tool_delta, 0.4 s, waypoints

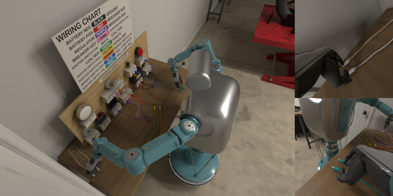R 227 1098 997, 52 84 -18, -33 0 -95, 9, tips 18 30 106, 18 65 108, 6 44 74. L -393 1093 319, 4 100 -3, 61 0 79, 10, tips 18 -29 106, 18 -65 108, 6 -44 74. Base. Camera 1927, -5 78 62, 100 6 0

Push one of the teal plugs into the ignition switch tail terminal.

R503497526501500499500t500500500i499501500m500500500 L500500500500500500499t500500500i500500500m500500500
